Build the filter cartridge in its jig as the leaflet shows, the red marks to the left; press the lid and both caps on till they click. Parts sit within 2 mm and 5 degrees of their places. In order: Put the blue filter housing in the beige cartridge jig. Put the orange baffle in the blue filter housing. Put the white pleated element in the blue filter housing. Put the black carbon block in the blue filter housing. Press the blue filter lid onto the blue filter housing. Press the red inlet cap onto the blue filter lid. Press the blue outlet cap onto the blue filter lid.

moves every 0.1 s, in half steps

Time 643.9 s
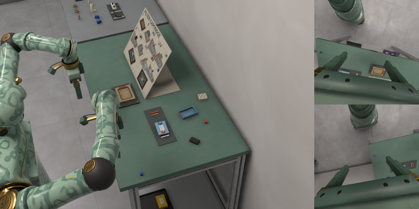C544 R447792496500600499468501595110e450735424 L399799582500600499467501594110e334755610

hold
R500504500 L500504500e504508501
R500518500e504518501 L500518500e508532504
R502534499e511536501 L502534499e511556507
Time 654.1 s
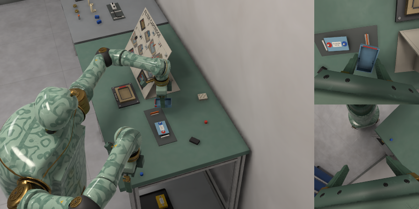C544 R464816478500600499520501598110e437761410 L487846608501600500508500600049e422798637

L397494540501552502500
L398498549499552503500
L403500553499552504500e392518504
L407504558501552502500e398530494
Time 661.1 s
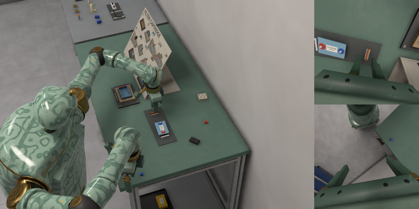C544 R464816478500600499520501598110e437761410 L480855605500600500468500595028e417798639

L496512501
L496518501500498500500
L496520501
L498520501
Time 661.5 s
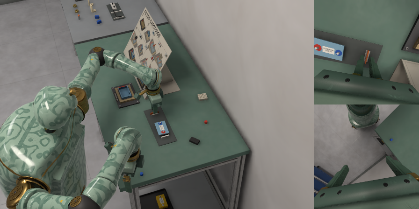C544 R464816478500600499520501598110e437761410 L479859605500600500468499595016e416799639

L497516499
L498510501
L500504500
hold
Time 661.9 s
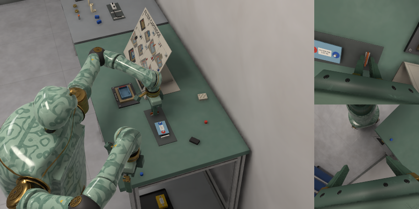C544 R464816478500600499520501598110e437761410 L479862605500600500468500595016e416799639

hold
L498500501499500498484
hold
L497498499500500500500
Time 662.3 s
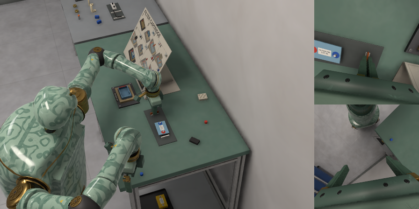C544 R464816478500600499520501598110e437761410 L479862605500600500468500595003e416799639

L499498498
hold
hold
hold
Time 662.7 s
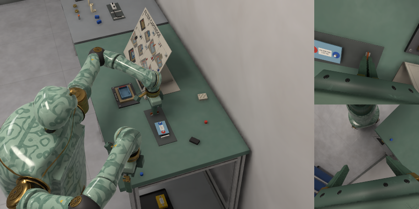C544 R464816478500600499520501598110e437761410 L479862605500600500468500595003e416799639

L498490501
L498478501
L493464504
L485454513e480504504
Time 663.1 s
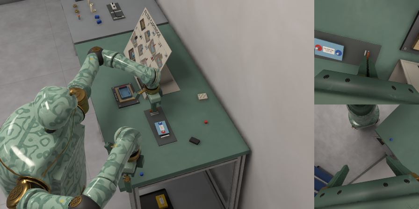C544 R464816477500600499520501598110e437761410 L478856606500600500468500595003e415798639

L467450529e458506507
L451454545
L438464555
L431478559
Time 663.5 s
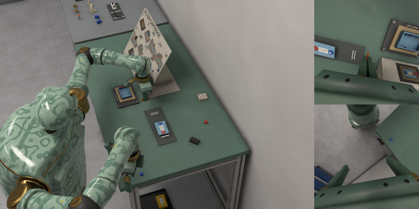C544 R464816478500600499520501598110e437761410 L467847616501600500468500595003e402799640

L429488562e415508495
L429494562e417514490
L427502562e420516485
L431506561e423514482
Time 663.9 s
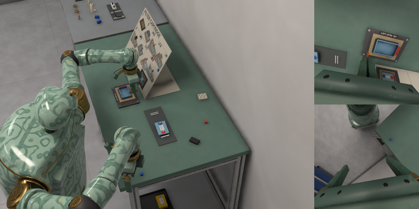C544 R464816478500600499520501598110e437761410 L452847629501600500468500595003e383802638

L439510553e440514481
L452512542e453516483
L467514529e471512488
L480514517e485514492
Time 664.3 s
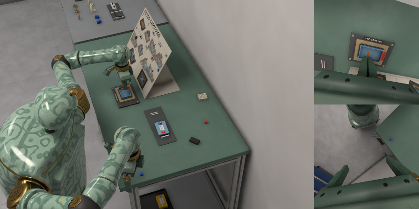C544 R464816478500600499520501598110e437761410 L442850637500600500468500595003e372805634

L490510507e492506496
L495506504e499502498
hold
hold
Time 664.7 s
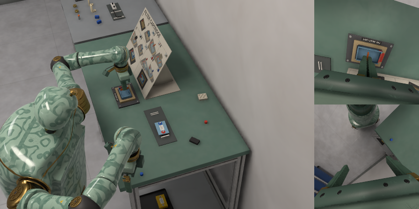C544 R464816478500600499520501598110e437761410 L442851638500600500468500595003e371807634

hold
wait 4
L500506500503500491500
L499512503505500484500
L497514503505498484500
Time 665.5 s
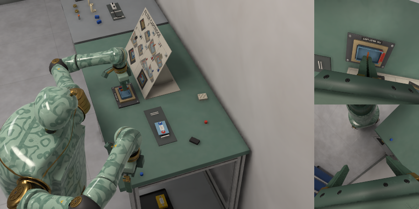C544 R464816478500600499520501598110e437761410 L442852638506600502468500595003e368810632

L498514501503500489500
L500512500503500495500e493524492
L500510500
L496506499
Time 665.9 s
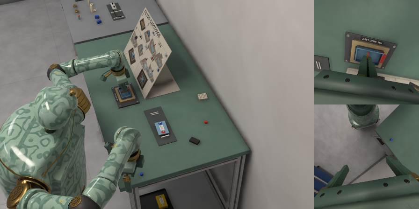C544 R464816478500600499520501598110e437761410 L442855638511599504467500594003e366815630

L495502497499500503500
L497502499495500510500
L500504500493500517500
L500504500496500514500
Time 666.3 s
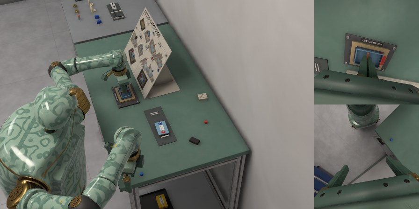C544 R464816478500600499520501598110e437761410 L441856638504600501467500594003e368812632

L500504500499500509500
L501502497
L503502495
hold
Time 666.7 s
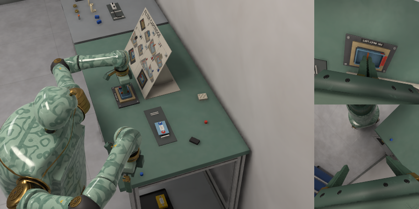C544 R464816478500600499520501598110e437761410 L442857638500600500467500594003e370810633

L499500498
L498500501
L499500503
L497502505
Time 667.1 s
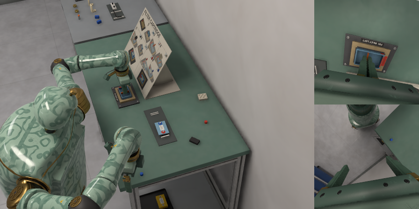C544 R464816477500600499520501598110e437761410 L442857638500600500467500594003e370810633

hold
L498504501
L499508498e504512499
Le502506499
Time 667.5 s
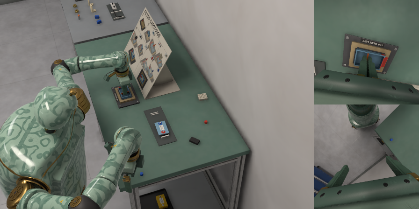C544 R464816478500600499520501598110e437761410 L442859638500600500467500594003e370811633

hold
hold
L500498500500500500511
hold
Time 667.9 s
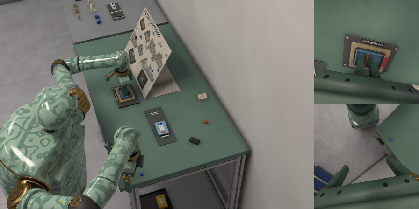C544 R464816478500600499520501598110e437761410 L442858638500600500467500594014e370811633

hold
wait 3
L500490500
L501480497
L508474487499502498500
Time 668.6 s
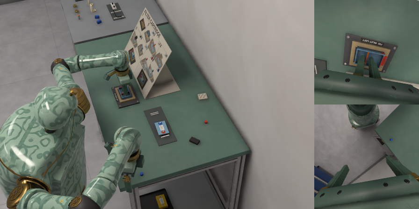C544 R464816478500600499520501598110e437761410 L442856638500600500467500594014e371809633

L519470473501504497500e515490508
L538472455501504497500e532486515
L555478441501502496540e550480520
L570484434501502496540e570484522
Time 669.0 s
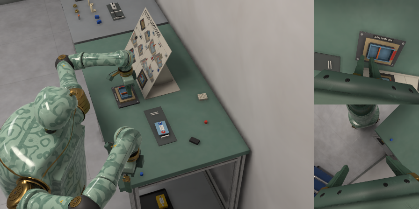C544 R464816478500600499520501598110e437761410 L450851629503600501469500595028e378806636

L578488434501504496532e586484521
L584490440501504496500e593484517
L588490447501504496500e600486511
L593492456500504494500
